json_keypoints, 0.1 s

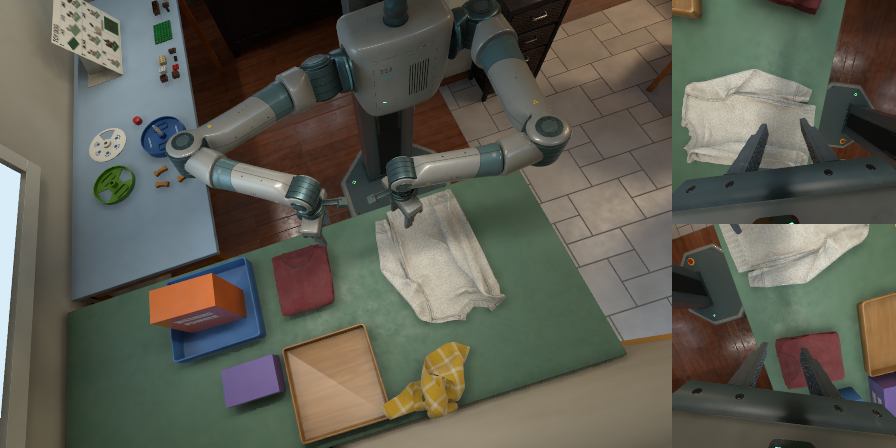R 457 -373 220, 0 0 -100, 91 -41 0, 60. L 469 -134 177, 0 0 -100, -96 -27 0, 59. Base. Camera 898 -292 1244, -40 -4 -91, 27 95 -16
{"right": {"points": [457.5, -373.8, 340.2, 420.8, -357.0, 220.3, 494.1, -389.9, 220.1]}, "left": {"points": [468.8, -133.7, 296.9, 430.7, -144.5, 176.9, 507.1, -123.0, 177.0]}, "base": [0.0, 0.0, 0.000]}

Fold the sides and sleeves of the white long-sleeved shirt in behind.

{"right": {"points": [466.2, -386.3, 335.9, 430.5, -367.1, 216.0, 501.6, -404.5, 215.8]}, "left": {"points": [436.8, -156.6, 268.9, 402.0, -161.5, 148.9, 471.6, -151.5, 148.9]}, "base": [-0.2, 0.0, 0.000]}
